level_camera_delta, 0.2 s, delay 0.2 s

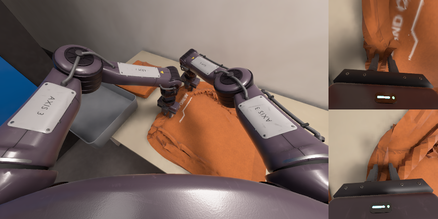R 172 583 591, 15 95 27, 81 4 -59, 31. L 19 586 374, -1 100 0, 86 1 -51, 25. Base. Head 0 55. Camera 603, 0 82 57, 100 0 0

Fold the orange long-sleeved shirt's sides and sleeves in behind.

R498499501500500499486 L498501502500500500490 B500500500
